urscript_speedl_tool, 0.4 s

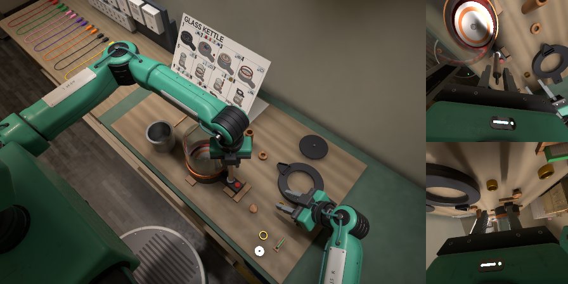R 176 827 275, -58 64 50, -66 0 -75, 43. L 12 742 363, 1 100 0, 100 -1 -3, 28. Base. Camera 916, -5 86 51, 100 6 0

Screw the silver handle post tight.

speedl(in_tool([0.000, 0.000, 0.000, 0.00, 0.00, 0.00]), a=5) # right
rq_move(154) # right
speedl(in_tool([-0.001, 0.000, 0.000, 0.01, 0.00, 0.00]), a=5) # left
rq_move(234) # left
set_base([0.000, 0.000, 0.000])
